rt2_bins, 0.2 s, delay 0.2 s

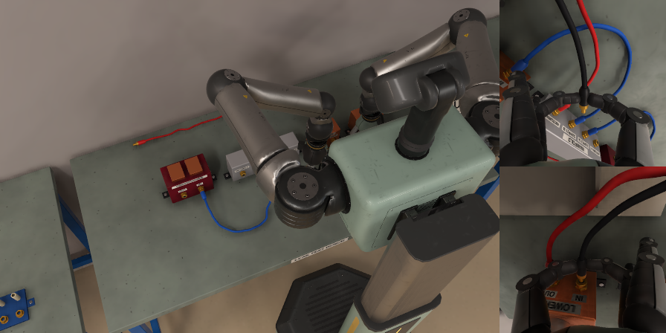R 421 -214 33, 1 -15 -99, -9 98 -15, 8, tips 0 -15 128, 23 89 140, 0 11 129, -23 77 145. L 360 43 79, 2 3 -100, -77 63 0, 7, tips 0 15 128, 23 -89 140, 0 -10 130, -23 -77 145. Base. Camera -351 479 1372, 52 -16 -84, -36 -93 -4

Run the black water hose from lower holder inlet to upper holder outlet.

0 128 128 128 128 128 128 255 128 128 128 128 128 128 128 128 128 128 128 128 128 128 128 128 128 128 255 128 128 128 128 128 128 128 128 128 128 128 128 128 128 128
